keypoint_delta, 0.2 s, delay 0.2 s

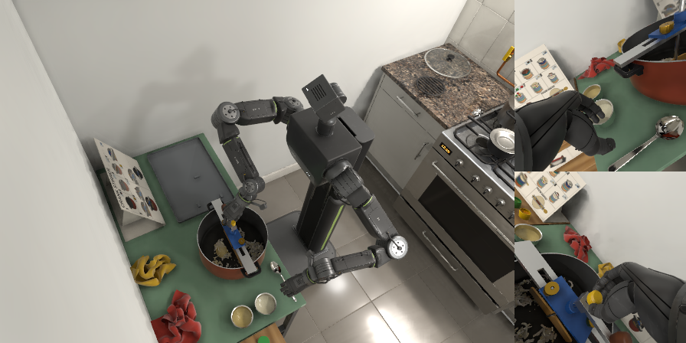R -14 1374 740, -5 100 4, -78 -1 -62, 16, tips 12 25 104, 20 54 105, 5 52 105, -9 36 47, -18 35 43. L 220 1497 534, -11 97 21, 88 0 48, 35, tips 13 -15 105, 18 -63 105, 3 -63 105, -10 -64 102, -24 -66 92. Base. Camera 1620, 5 81 59, 100 -6 0

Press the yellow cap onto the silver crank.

R500500500488500491511500509t501511497i499495499m500495498r500500500l501499501 L500500500504500502496500498t500500499i500500500m500500500r500500500l500500500 B500500500
